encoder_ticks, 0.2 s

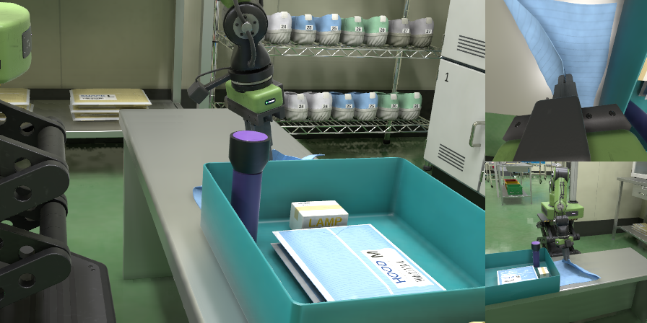R joints 14 68 -2 91 -11 9 -26, 492 -83 76, 22 9 -97, 25 -97 -3, 3. Torso joints 7. Camera 175 -1013 400, 28 90 -33, 96 -27 7
2204,2824,2020,3088,1928,2148,1753,3,7

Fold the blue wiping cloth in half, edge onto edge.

2194,2821,2037,3082,2021,2159,1954,6,7
